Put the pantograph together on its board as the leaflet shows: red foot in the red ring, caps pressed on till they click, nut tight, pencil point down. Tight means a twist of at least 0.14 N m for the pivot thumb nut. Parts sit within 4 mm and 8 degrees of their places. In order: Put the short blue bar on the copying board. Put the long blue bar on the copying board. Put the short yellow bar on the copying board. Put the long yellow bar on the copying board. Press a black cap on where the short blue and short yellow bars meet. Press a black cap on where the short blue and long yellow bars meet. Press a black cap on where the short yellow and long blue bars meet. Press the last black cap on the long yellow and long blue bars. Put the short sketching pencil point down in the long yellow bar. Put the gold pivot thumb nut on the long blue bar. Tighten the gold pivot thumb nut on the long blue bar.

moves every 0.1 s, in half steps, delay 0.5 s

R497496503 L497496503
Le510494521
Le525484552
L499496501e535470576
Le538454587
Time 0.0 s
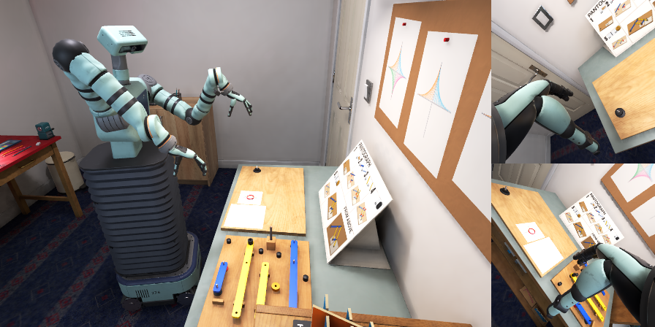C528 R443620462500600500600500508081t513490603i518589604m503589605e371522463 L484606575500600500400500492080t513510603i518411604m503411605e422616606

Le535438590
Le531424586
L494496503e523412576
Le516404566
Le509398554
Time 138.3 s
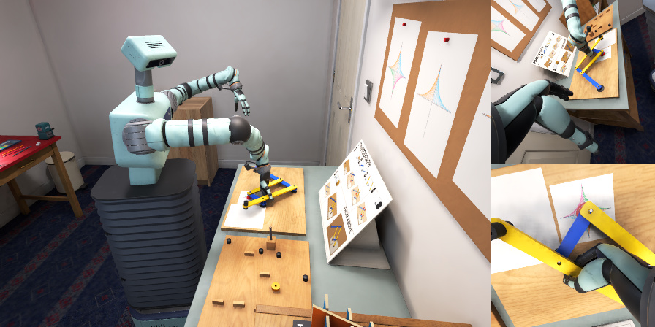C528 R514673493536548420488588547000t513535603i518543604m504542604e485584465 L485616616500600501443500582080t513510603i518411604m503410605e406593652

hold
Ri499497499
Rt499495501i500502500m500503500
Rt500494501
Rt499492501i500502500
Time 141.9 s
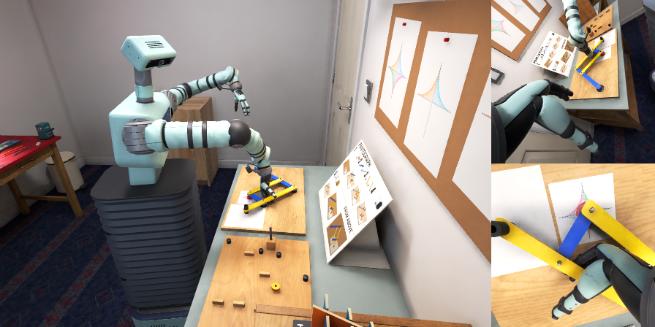C528 R514676493534555424484583553042t506492603i518547605m503546605e485586462 L485616616500600501443500582080t513510603i518411604m503410605e406593652

R492496509513500510500
R493494504520500514500m499505502
R493496504523500517500m500505502
R493496504524500518500m500505502
R493494504527500518500m501505502
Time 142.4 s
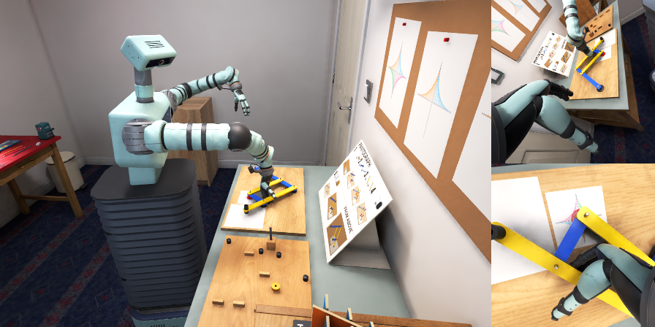C528 R513677496529566431478575562042t505491603i518546605m504544604e485587457 L485616617500600501443500582080t513510603i518411604m503410605e406593652

R494494503527500518500
R494492503526500517500i500501500m500499500
R493490504523500514500i500502500m500497499
R493486504520500514500
R494480503520500514500
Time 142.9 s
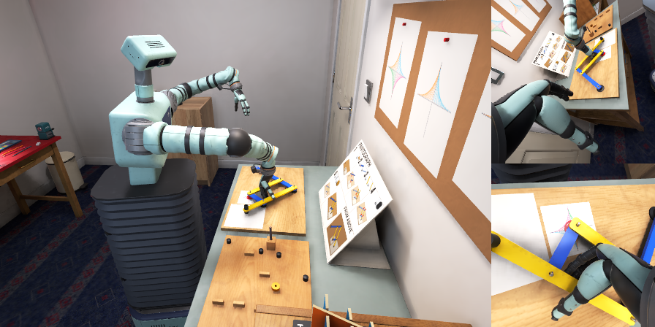C528 R511676498519580444469560574044t505491603i518546605m503549605e484590451 L485616616500600501443500582080t513510603i518411604m503410605e406593652

R497470500520502514500i499501500
R500462497519500513500
R501456496519500513500
R503456494519500513500
R501470496513500510500
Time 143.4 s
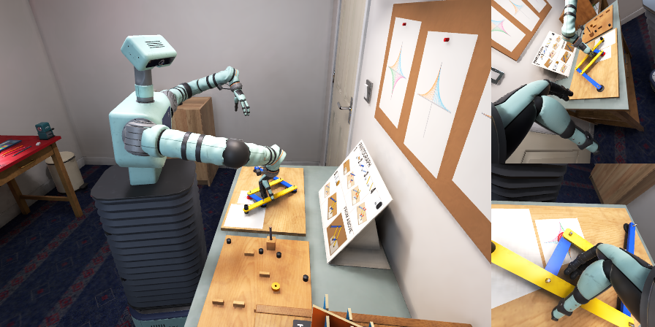C528 R509675501506593464462536585046t505491603i518548605m504550606e482595443 L485616616500600501443500582080t513510603i518411604m503410605e406593652

R500486497
R499496499
hold
hold
hold
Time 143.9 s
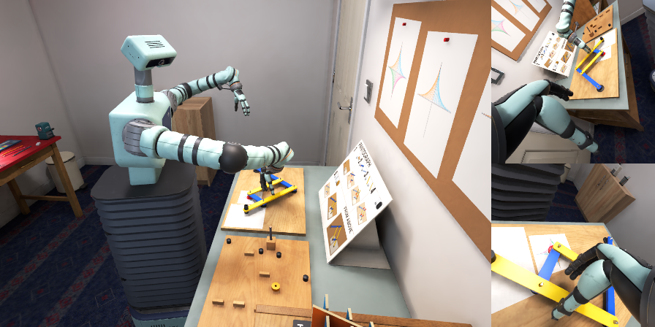C528 R509665501494598481459515590046t505491603i517549605m504549606e481595436 L485616616500600501443500582080t513510603i518411604m503410605e406593652

R490484482507510496500t507508502i500512500m500512500e490484468
R481468465513520493500t507513502
R477464458514522491500t506514501
R476468459514522491500t502511500
R477476461514522491500t501510500
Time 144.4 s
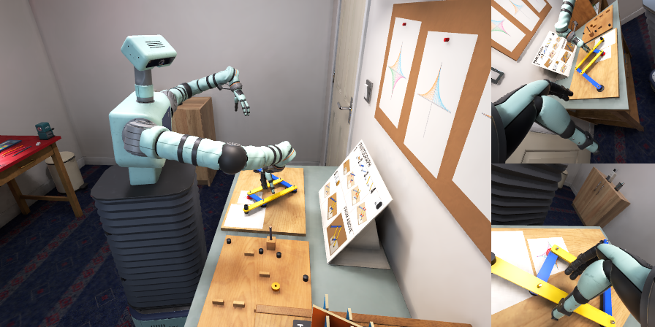C528 R510664501492598483459512590046t505491603i517549605m504549606e481595436 L485616616500600501443500582080t513510603i518411604m503410605e406593652

R478482462513522493500t500512500
R477492463508524497500t500503500i500498500m500499499
R478496465503524500500t500502500i501500500m500500499
R478498465501526501500t500501500
R478500465500528500500t500507499i500498500m500499500
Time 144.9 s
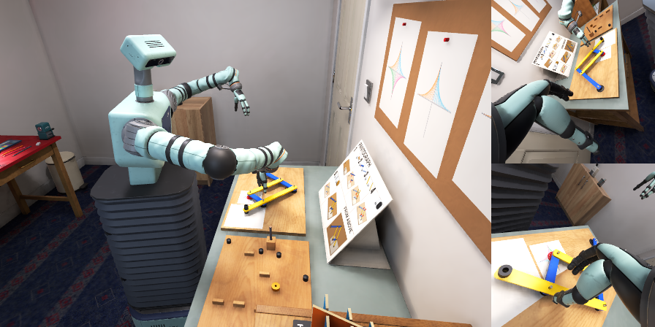C528 R505656492499600496478504598040t513508605i517561605m504561606e471589416 L485616616500600501443500582080t513510603i518411604m503410605e406593652

R478498465500526500500t500503499i500501500m500500501
R477496466500526500500t500503500i500499500m500499500
R477500466499528501500i500502500m500501500
R477502466500526500500
R477502466500526500500
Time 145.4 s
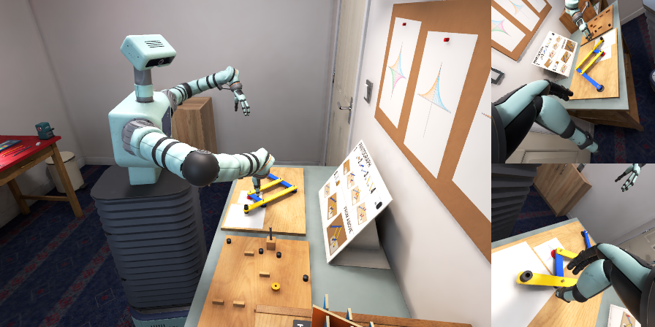C528 R500655483500600500501500600034t513514605i518560605m504561605e463586406 L485616616500600501443500582080t513510603i518411604m503410605e406593652

R480502466500528500500
R478504468500528500500t500499500
R477504469500526500500
R476502468500526500500
R477500466501526501500
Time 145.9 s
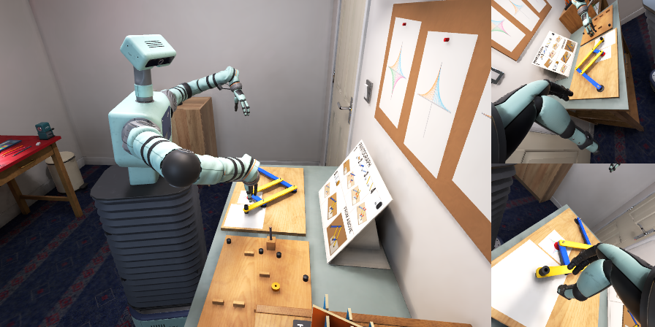C528 R494656474500600500526500597030t513518605i518561605m504561605e453581398 L485616616500600501443500582080t513510603i518411604m503410605e406593652

R476502465500526500500
R476504465500528500500
R478506465500528500500
R478506465500526500500
R477506466500526500500
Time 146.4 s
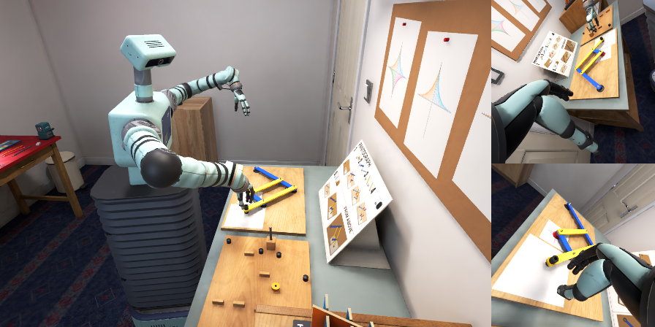C528 R488657464500600500553500585031t513517605i518561605m504561605e441577391 L485616616500600501443500582080t513510603i518411604m503410605e406593652

R478508468500528500500
R478514468500526500500
R476522468499522501500
R476532468499522501500
R477538466500522500500
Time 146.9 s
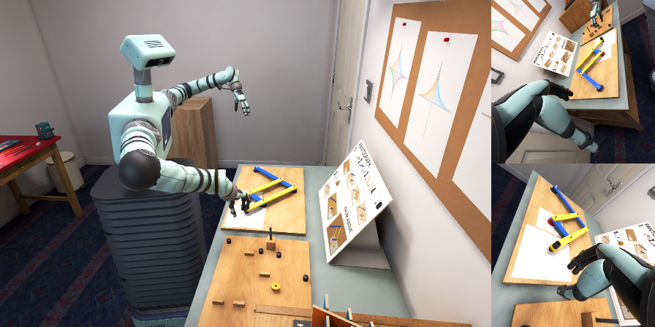C528 R482659455500600500573500569031t513517605i518561605m504561605e431575387 L485616616500600501443500582080t513510603i518411604m503410605e406593652

R474540466500522500500
R474538469500520500500
R484522482500512500500
hold
R499498499
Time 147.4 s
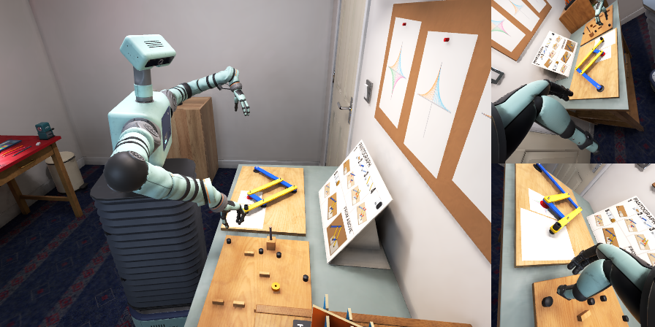C528 R477666447500600500585500552031t513517605i518561605m504561605e426575385 L485616616500600501443500582080t513510603i518411604m503410605e406593652

R497498500499500499500
hold
hold
hold
hold
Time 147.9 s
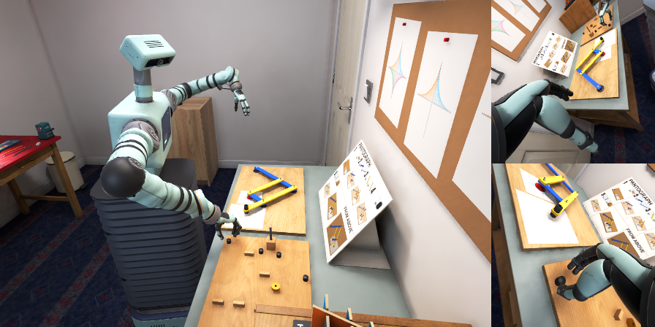C528 R473673441500600500591500542031t513517605i518561605m504561605e424578385 L485616616500600501443500582080t513510603i518411604m503410605e406593652

R500498500
hold
hold
R499496501
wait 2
R499508499
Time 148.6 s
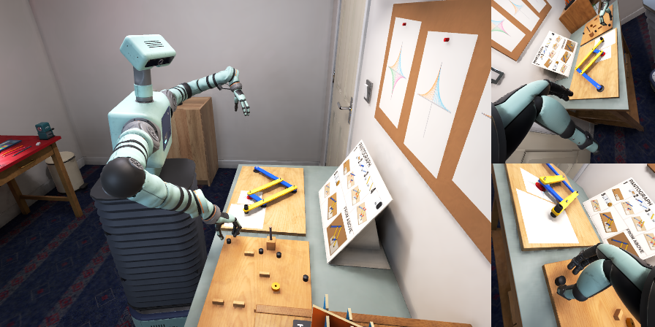C528 R473673441500600500591500542031t513517605i518561605m504561605e424578385 L485616616500600501443500582080t513510603i518411604m503410605e406593652

R497518500e513514501
R497518500
R497514500
R497510500
R499506499
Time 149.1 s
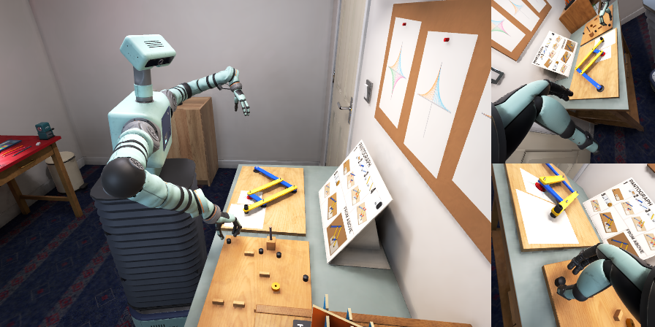C528 R473673442500600500591500542031t513517605i518561605m504561605e424578385 L485616616500600501443500582080t513510603i518411604m503410605e406593652

R499504499
hold
hold
hold
Rt500506500i500495500m500495500
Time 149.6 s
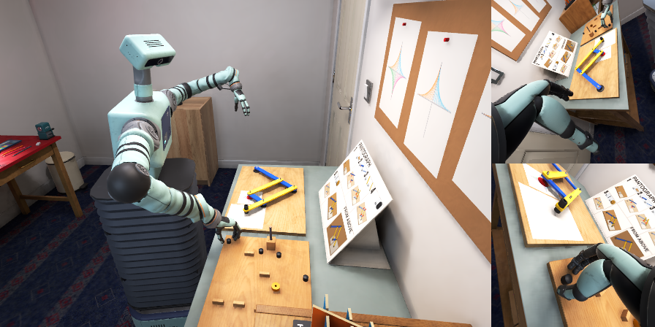C528 R473678442500600500591500542031t513517605i518561605m504561605e426582385 L485616616500600501443500582080t513510603i518411604m503410605e406593652

hold
Ri500495500m500495500
Rt500505500i500495500m500495500
Rt500504500i500495500m500495500
Rt500504500i500495500m500495500
Rt500505500i500495500m500495500
Rt500505500i500495500m500495500
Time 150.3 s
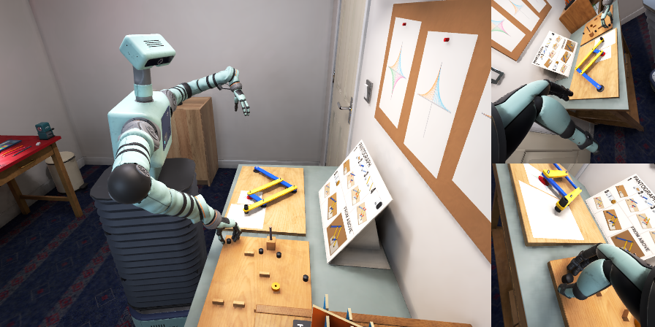C528 R473678442500600500591500542024t513521605i518558605m504558605e426583385 L485616616500600501443500582080t513510603i518411604m503410605e406593652

Rt500501500i500499500m500499500
Rt500505498i499497499m500499499
Rt501510496i499495497m500498498
Rt501511496i499494497m500497498
Rt500506498i500496499
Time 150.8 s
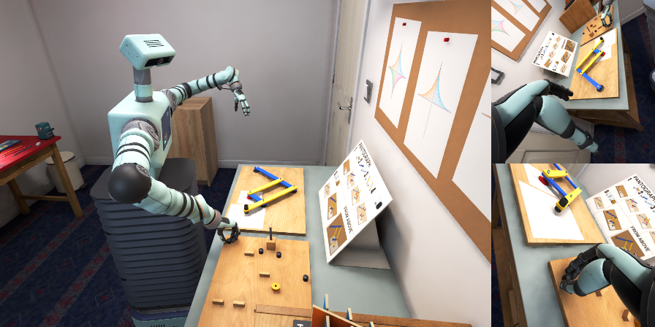C528 R473678442500600500591500542012t513527605i518551606m504551606e426583385 L485616616500600501443500582080t513510603i518411604m503410605e406593652

hold
Ri500496499
Rm500498499
hold
R499488501
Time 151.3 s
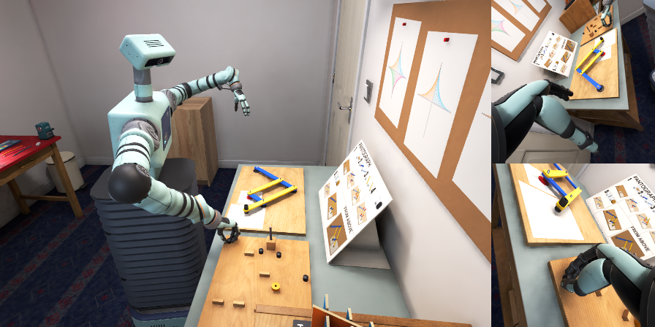C528 R473678442500600500591500542009t513529604i517550605m503550605e426583385 L485616616500600501443500582080t513510603i518411604m503410605e406593652

R500472503500498500500
R500462500
R499458496500498500500
R500460500500494500500
R504460513500486500500
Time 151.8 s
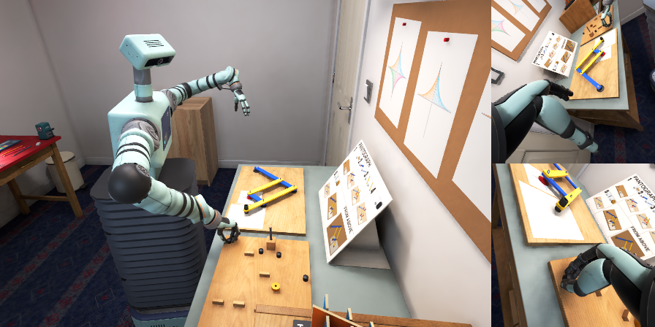C528 R473678442500600500591500542009t513528604i518549605m503550605e426583385 L485616616500600501443500582080t513510603i518411604m503410605e406593652

R513462530500482500500
R522462552500482500500
R526464570500482500500
R528470580503482500500
R528476580503482500500
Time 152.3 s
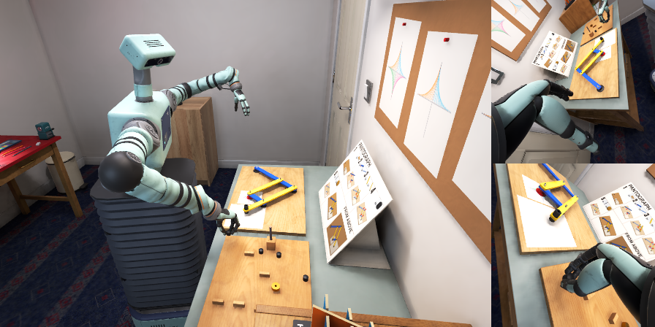C528 R473668442500600499589500546009t513528604i518549605m503550605e424575385 L485616616500600501443500582080t513510603i518411604m503410605e406593652

R529482576500484500500
R526488576500484500500
R523494576501486499500
R522500578501490499500e573534543
R519506580501490499500
